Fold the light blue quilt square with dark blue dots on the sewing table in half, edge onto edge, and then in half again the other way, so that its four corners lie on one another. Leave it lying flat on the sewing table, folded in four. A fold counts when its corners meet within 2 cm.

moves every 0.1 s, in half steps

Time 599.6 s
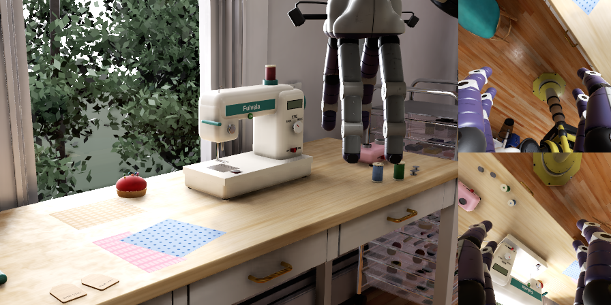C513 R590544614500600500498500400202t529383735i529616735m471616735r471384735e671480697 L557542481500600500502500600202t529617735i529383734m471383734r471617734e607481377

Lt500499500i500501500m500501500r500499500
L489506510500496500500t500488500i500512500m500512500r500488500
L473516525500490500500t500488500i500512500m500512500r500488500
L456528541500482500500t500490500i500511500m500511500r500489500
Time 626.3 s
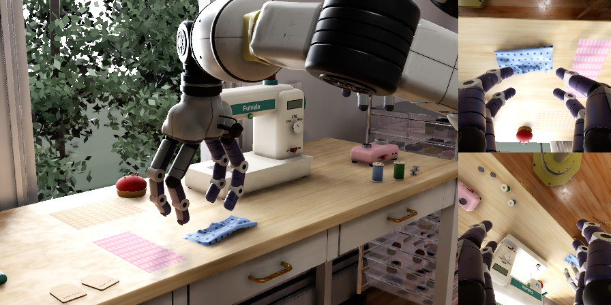C513 R590544614500600500498500400202t529383735i529616735m471616735r471384735e671481697 L489592546496600504428500430097t529561734i529438735m471439735r471561735e548504439

L505474496489502491500t500488500i500512500m500512500r500488500
L502486497t500488500i500512500m500512500r500488500
Lt500488500i500512500m500512500r500488500
L500500500t500488500i500512500m500512500r500488500
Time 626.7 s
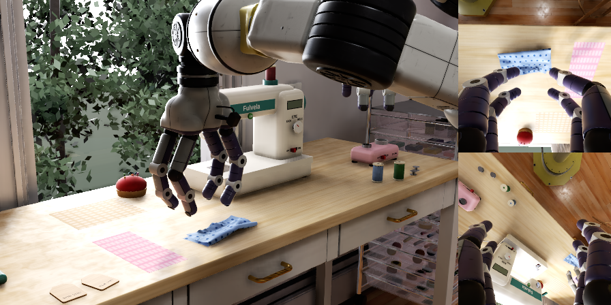C513 R590544614500600500498500400202t529383735i529616735m471616735r471384735e671481697 L490589546500600501428500431067t529545734i529453735m471453735r471547735e548502442

Lt500488500i500512500m500512500r500488500
Lt500488500i500512500m500512500r500488500
Lt500495500i500506500m500506500r500494500
L500500500t500497500i500505499m500505499r500495499
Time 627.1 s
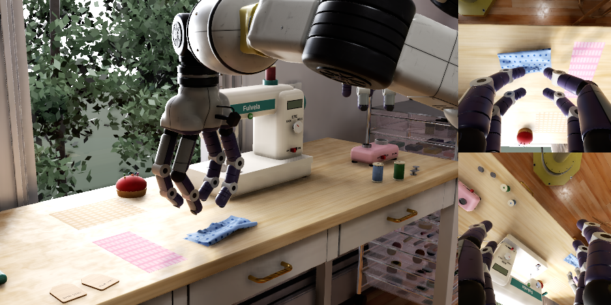C513 R590544614500600500498500400202t529383735i529616735m471616735r471384735e671481697 L490589546500600500428500431043t529533734i529465735m471465735r471535735e548502443

Lt500497500i500505500m500505500r500495500
Lt500498499i500504499m500504499r500496499
Lt500495498i500507498m500507498r500493498
L497506505502498501500t500512500i500488500m500488500r500512500
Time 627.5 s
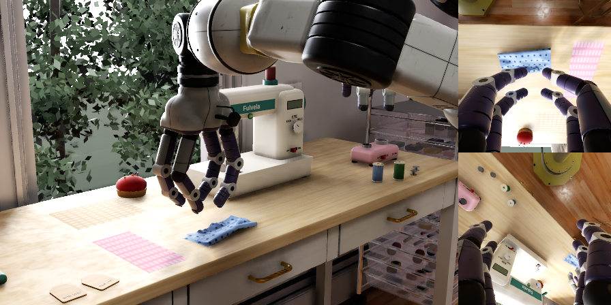C513 R590544614500600500498500400202t529383735i529616735m471616735r471384735e671481697 L489590546499600500428500431033t529529733i529471733m471471733r471529733e548502443

L492520516506494506500t500513501i500487501
L488534523509492508500e499506495
L488540523511494509500
L492536521509496508500
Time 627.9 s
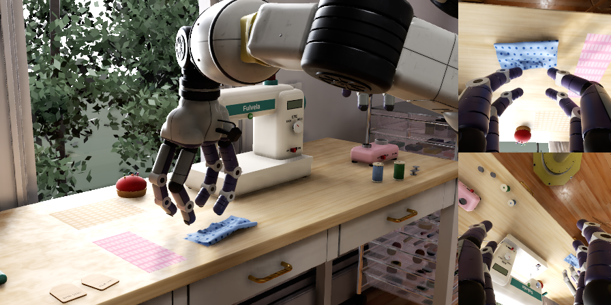C513 R590544614500600500498500400202t529383735i529616735m471616735r471384735e671481697 L487597551494600506431500427059t529542734i529458734m471457734r471542734e547504442

L496530510
L498526503
L500522500502500501500
L500514500
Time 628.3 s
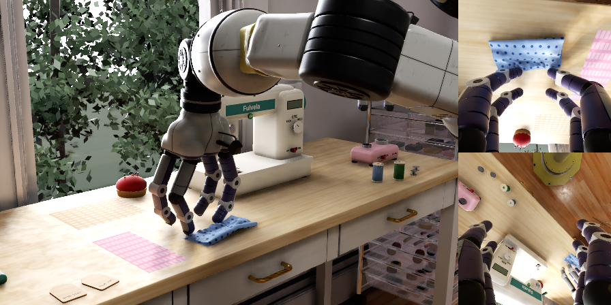C513 R590544614500600500498500400202t529383735i529616735m471616735r471384735e671481697 L486602552493599507432500427059t529543734i529458734m471457734r471543734e546506442

hold
hold
L498506496t500506500i500493500m500495500r500505500
L496506495t500513500i500486500m500489500r500511500
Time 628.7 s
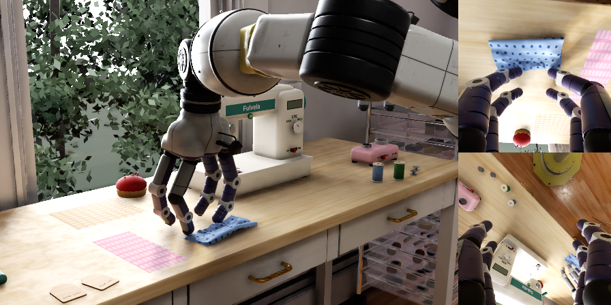C513 R590544614500600500498500400202t529383735i529616735m471616735r471384735e671481697 L486602552493599507432500427061t529543734i529457734m471456734r471544734e546507442

L496506495500498500500t500514500i500484500
L497504493t500511500i500487501
L497504493i500491501
L497504493i500496501m500501500r500499500
